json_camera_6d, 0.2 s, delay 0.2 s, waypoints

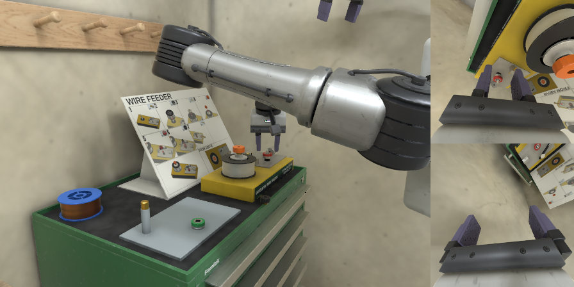R 361 -375 978, -12 84 53, -93 10 -37, 94. L 151 4 953, 6 89 46, -99 -2 16, 39. Base. Camera 351, -1 -97 -23
{"right": {"position": [0.361, -0.375, 0.978], "rotation": [0.361, 0.533, -0.765, -0.925, 0.101, -0.366], "gripper": 0.094}, "left": {"position": [0.151, 0.004, 0.953], "rotation": [-0.149, 0.463, -0.874, -0.987, -0.019, 0.158], "gripper": 0.039}, "base": [0.000, 0.000, 0.000]}

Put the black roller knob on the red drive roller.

{"right": {"position": [0.361, -0.375, 0.978], "rotation": [0.360, 0.528, -0.769, -0.925, 0.093, -0.369], "gripper": 0.094}, "left": {"position": [0.142, 0.017, 0.900], "rotation": [0.133, 0.407, -0.904, -0.991, 0.057, -0.119], "gripper": 0.039}, "base": [0.000, 0.000, 0.000]}
